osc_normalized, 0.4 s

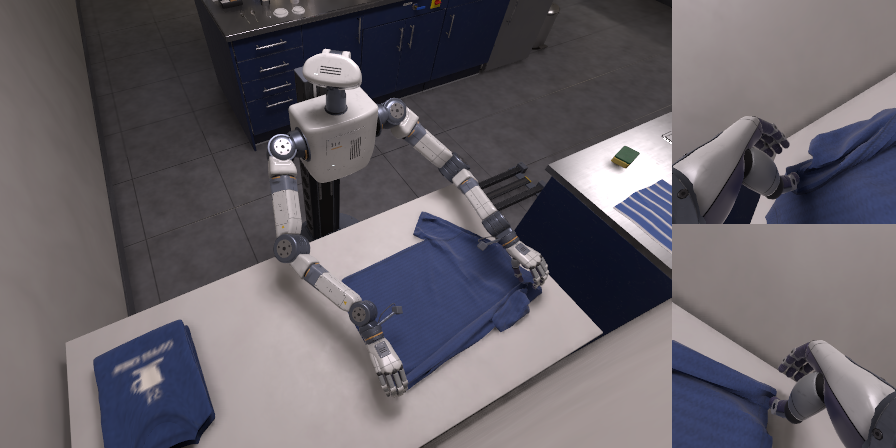R 861 -223 56, 59 -3 -81, 80 -5 59, 39, tips 15 20 124, 22 74 126, 4 74 125, -12 75 122, -28 77 109. L 795 350 66, 56 8 -82, -81 -11 -57, 39, tips 15 -20 124, 21 -74 125, 4 -74 126, -13 -75 122, -28 -77 109. Base. Camera 996 -490 1183, -52 27 -81, 46 89 0

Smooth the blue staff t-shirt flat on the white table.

[-0.001, 0.002, 0.041, 0.000, 0.000, 0.000, 0.18, 0.000, 0.000, 0.000, 0.000, 0.000, 0.000, 0.000, 0.000, 0.000, 0.000, 0.000, 0.000, 0.000, 0.000, 0.000, -0.001, 0.001, 0.040, 0.000, 0.000, 0.000, 0.18, 0.000, 0.000, 0.000, 0.000, 0.000, 0.000, 0.000, 0.000, 0.000, 0.000, 0.000, 0.000, 0.000, 0.000, 0.000, 0.000, 0.000, 0.000]
